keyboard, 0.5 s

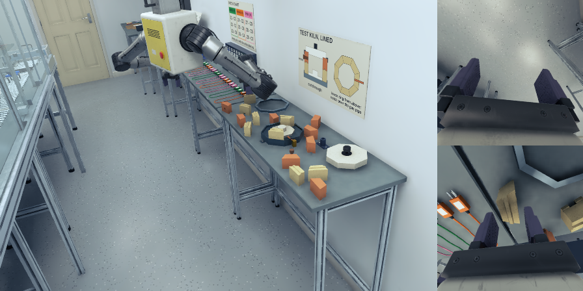R 92 707 1930, 0 100 0, 15 0 -99, 46. L -418 754 2354, 0 100 0, 89 0 -46, 94. Base. Camera 1636, -6 48 88, 99 12 0

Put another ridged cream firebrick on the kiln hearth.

R> d1 f33 w1 x9
